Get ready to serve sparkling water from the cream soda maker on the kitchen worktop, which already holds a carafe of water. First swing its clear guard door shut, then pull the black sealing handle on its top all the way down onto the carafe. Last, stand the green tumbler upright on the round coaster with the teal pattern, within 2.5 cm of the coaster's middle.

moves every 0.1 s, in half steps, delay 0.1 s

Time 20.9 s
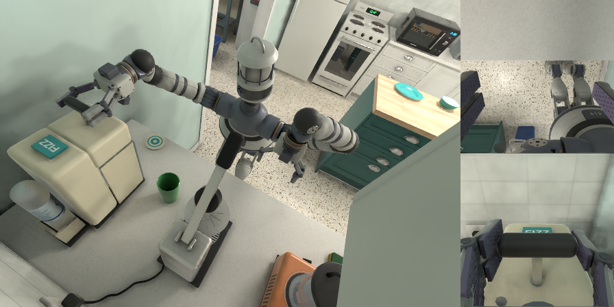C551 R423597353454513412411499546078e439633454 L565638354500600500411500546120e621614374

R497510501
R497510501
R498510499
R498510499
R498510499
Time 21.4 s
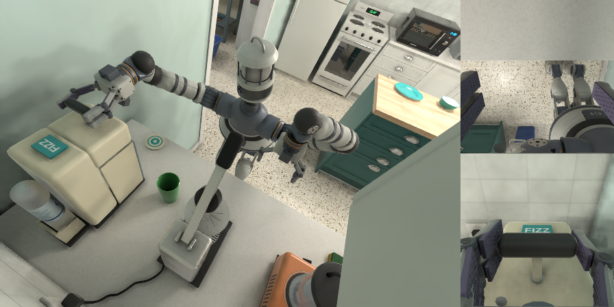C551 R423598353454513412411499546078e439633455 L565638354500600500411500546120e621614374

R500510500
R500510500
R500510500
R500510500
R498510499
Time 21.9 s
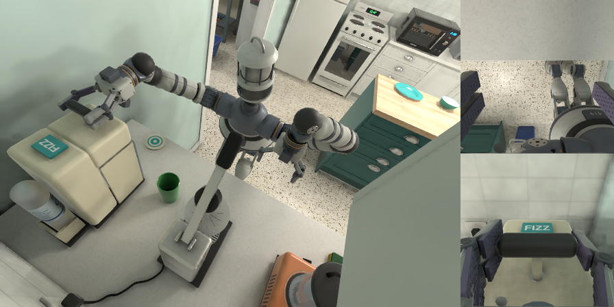C551 R423599353454513412411499546078e438634455 L565638354500600500411500546120e621614374

R498510499
R498510499
R500510500
R500510500
R500510500
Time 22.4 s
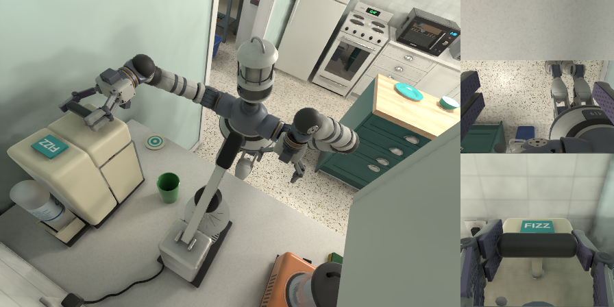C551 R423600353454513412411499546078e438635456 L565638354500600500411500546120e621614374

R500510500
hold
R499510502
R499510502
R499510502
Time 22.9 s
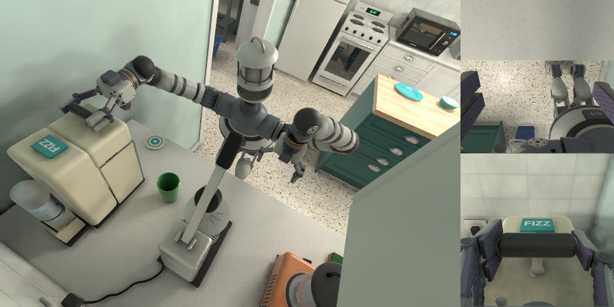C551 R423602353454513412411499546078e437635456 L565638354500600500411500546120e621614374

R500508500
R500510500
R500510500
R500510500
R500508500
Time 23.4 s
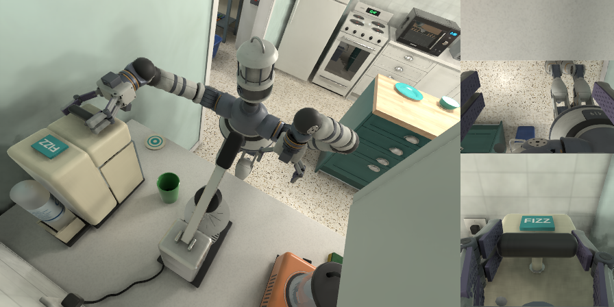C551 R423603353454513412411499546078e437636456 L565638354500600500411500546120e621614374

R500510500
hold
hold
hold
R500500500500500500500
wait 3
R500500500500500500514
R500500500500500500508
hold
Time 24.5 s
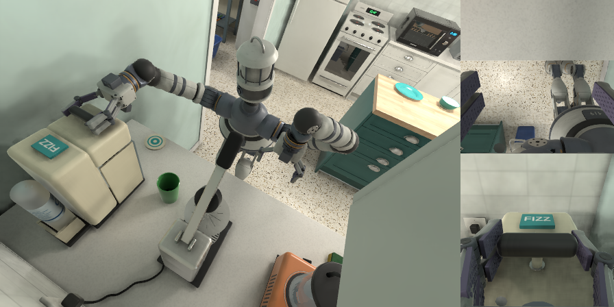C551 R423604353454513412411499546078e437636457 L565638354500600500411500546120e621614374

hold
hold
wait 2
R500498500
R500496500497500501500
R500492500494500501500
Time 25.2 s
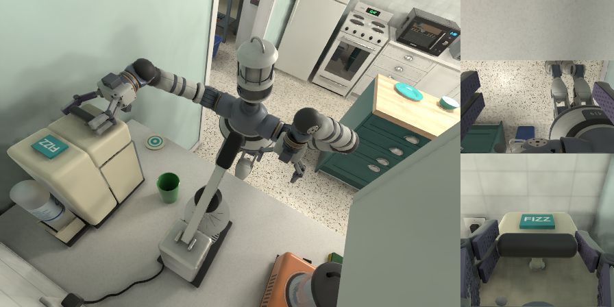C551 R423604353454513412411500546087e437636457 L565638354500600500411500546120e621614374

R498492499493500503500
R498492499
R500496500496500502500
hold
R500502500500500500482
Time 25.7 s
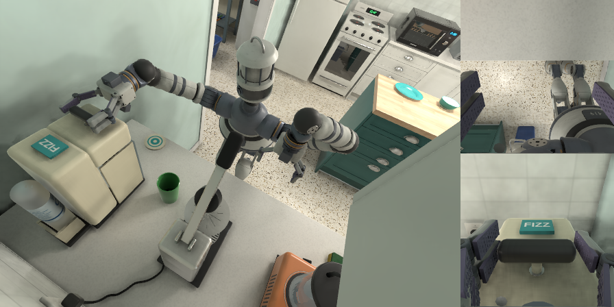C551 R423602353454509411411500546087e437636457 L565638354500600500411500546120e621614374

hold
R500500500
hold
hold
hold
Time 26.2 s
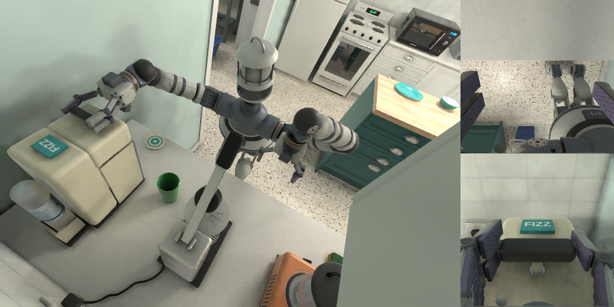C551 R423602353454509411411500546079e437637457 L565638354500600500411500546120e621614374

hold
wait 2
R500502500
R500504500
hold
R500506500
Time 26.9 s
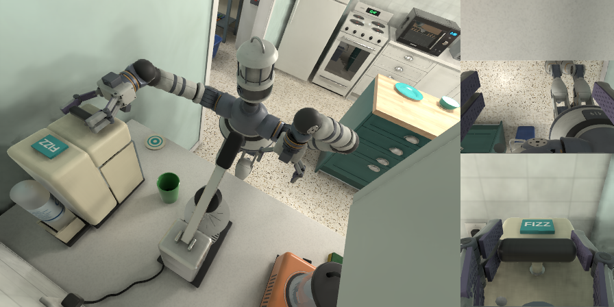C551 R423602353454509411411500546078e437637457 L565638354500600500411500546120e621613374

R500508500
hold
R500508500
hold
R498508499
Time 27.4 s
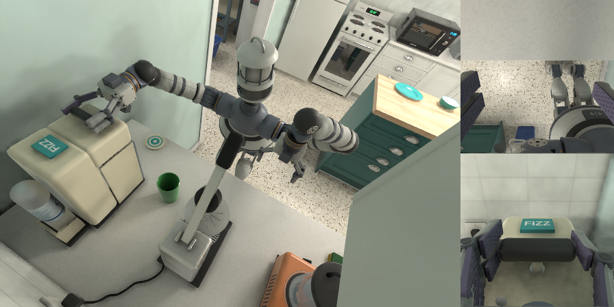C551 R423603353454509411411500546078e436637457 L565638354500600500411500546120e621614374

hold
R497508501
hold
R499508502
hold
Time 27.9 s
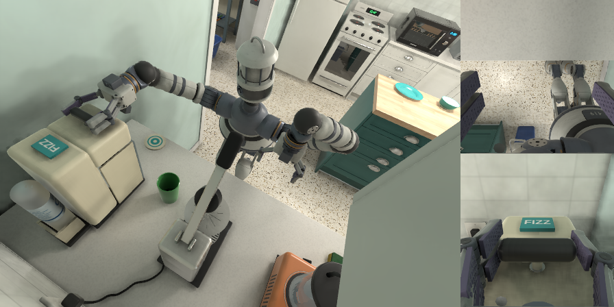C551 R423603353454508411411500546078e436637458 L565638354500600500411500546120e621614374

R500508500
hold
R500508500
R498508499
hold
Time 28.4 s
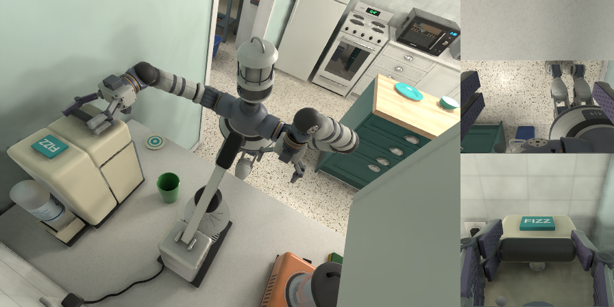C551 R423604353454508411411500546078e436638458 L565638354500600500411500546120e621614374

R498508499
hold
R500508500
R500508500
hold
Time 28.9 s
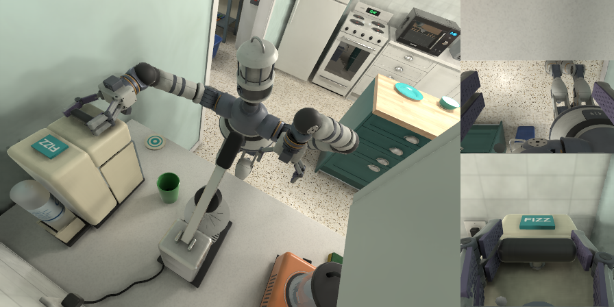C551 R423605353454508411411500546078e436638458 L565638354500600500411500546120e621614374

R500510500
hold
hold
R500500500500500500500
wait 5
R500500500500500500540
R498500499500500500540
R498500499502500501540
R498500499502500501540
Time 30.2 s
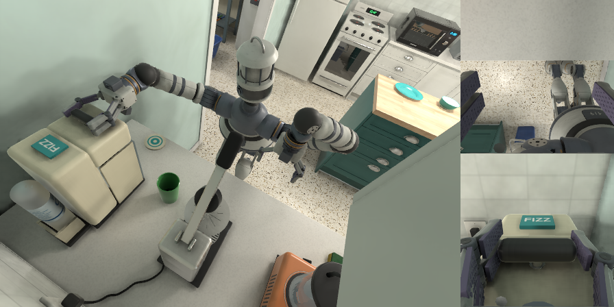C551 R423605353454508411411500546078e436638458 L565638354500600500411500546120e621613374

R500500500501500498539
hold
hold
hold
R500496500502502501500
R500488500503502499500
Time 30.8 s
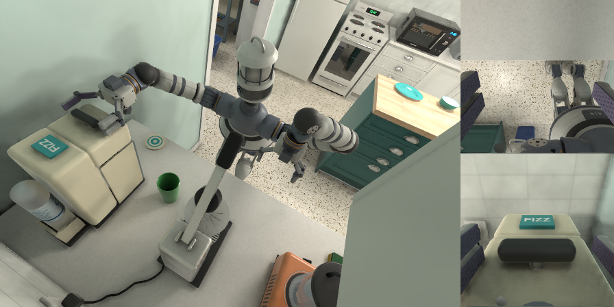C551 R423604353454509411411500546119e436638458 L565638354500600500411500546120e621613374

R503478502504502498500
R506472506505502496500
R506468509508504495500
R508466513508504495500
R514464516510504495500
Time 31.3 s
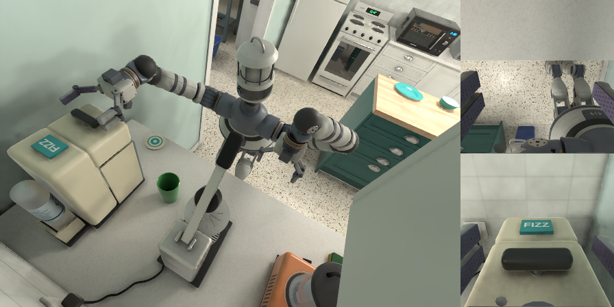C551 R423600354453513413412500548119e438633456 L565638354500600500411500546120e621613374

R519466519510506495500
R523468524512506493500
R528474527512506493500
R532476532513506492500
R538482534513508492500
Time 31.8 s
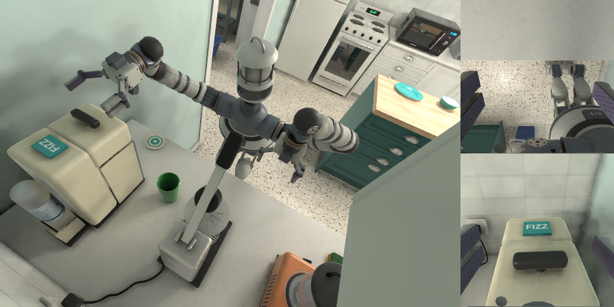C551 R428592359450522416414500551119e443625455 L565638354500600500411500546120e621613374

R541486536513506492500e521474497
R542492534512506493500
R540496533512506493500
R541500532510506495500
R539502528510504495500
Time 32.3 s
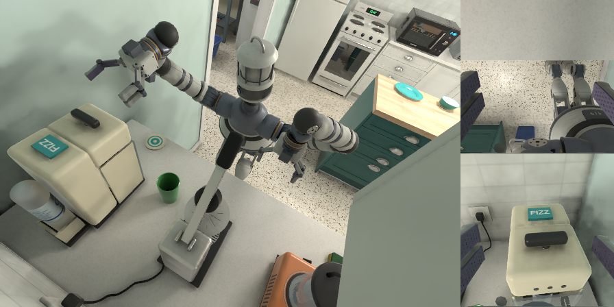C551 R437589367448533421417500555119e448619455 L565638354500600500411500546120e621614374

R534504524508504495500
R529504518508504495500
R522504514
R515502510504502498500
hold
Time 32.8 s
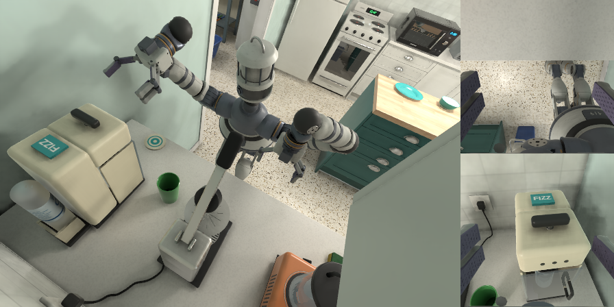C551 R445590373447539425418500558119e451615456 L565638354500600500411500546120e621613374

hold
R500500500501500498500
hold
hold
L496500502
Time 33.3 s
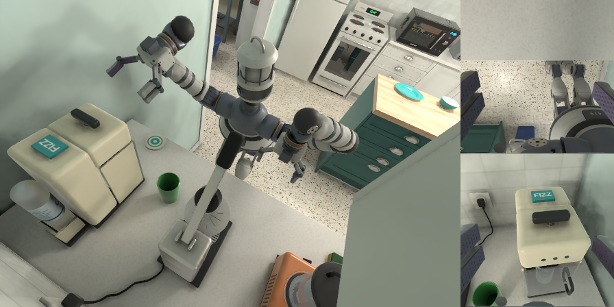C551 R446590373447541426419500558119e452615456 L565638354500600500411500546120e621614374

L491500503499502502500
L482500505495504504500
L476502508494506506500
L464502512493506507500
L454504516491508511500
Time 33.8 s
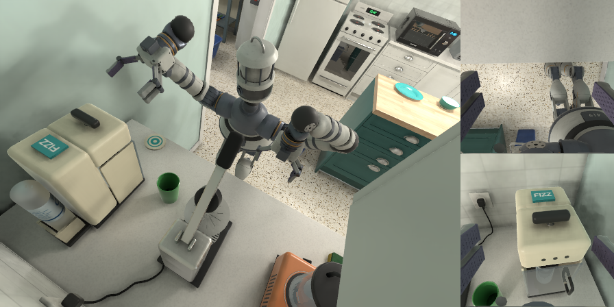C551 R446590373447541426419500558119e452615456 L562638355498600498412499548120e620613374

L444504516490510512500e486498496
L437506516486512515497e483506486
L430508517485514516500e474510481
L421512518484516518496e471512479
R500500500 L416514519484516518500e469508482
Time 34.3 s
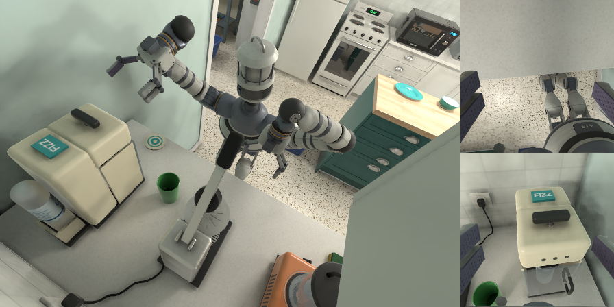C551 R446590373447541426419500558119e452615456 L549640359488599489417496555120e616613373

L412514519483516520500e468506484
L408518514481518521500e464510482
L405520510480520523497e460518477
L406522506480520523500e462520478
L407524504479520525500e466516483
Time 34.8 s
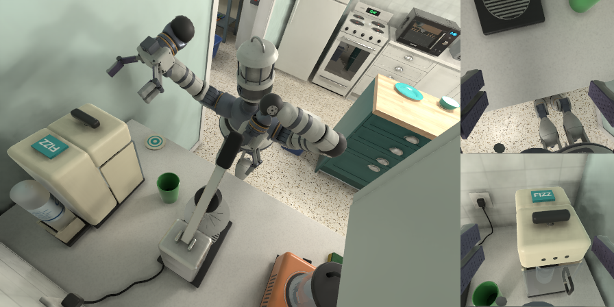C551 R446590373447541426419500558119e452615456 L529643363472593478426494567113e607615369

L409526501479518525500e468514487
L411528497479518525500e471514486
L419530493479518522500
L423528486479518522497
L433528483481518521500
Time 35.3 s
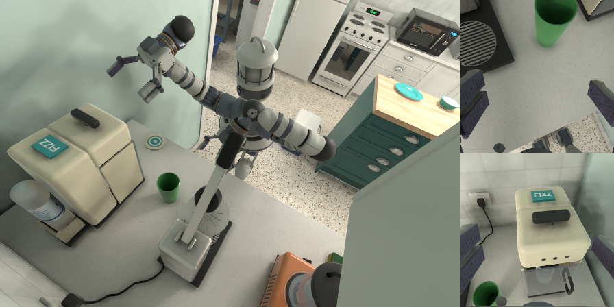C551 R446590373447541426419500558119e452615456 L508649363453582469438494578113e599618366

L440528478483516520496
L450526477484516518500
L455524478485514516500
L462520478486512515500e493528481
L469518478490510512500
